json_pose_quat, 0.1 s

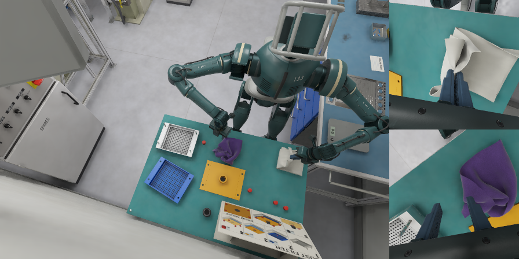R 344 -233 103, 0 0 -100, 34 94 0, 44. L 364 185 88, -3 -39 -92, 5 92 -40, 3. Base. Camera 817 -179 1251, -37 -16 -91, -28 96 -5
{"right": {"position": [0.344, -0.233, 0.103], "rotation": [0.002, 0.171, 0.985, 0.001], "gripper": 0.044}, "left": {"position": [0.364, 0.185, 0.088], "rotation": [0.009, -0.026, -0.979, 0.202], "gripper": 0.003}, "base": [0.000, 0.000, 0.000]}

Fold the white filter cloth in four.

{"right": {"position": [0.344, -0.233, 0.102]}, "left": {"position": [0.367, 0.218, 0.065], "rotation": [0.008, -0.027, -0.964, 0.263], "gripper": 0.001}}
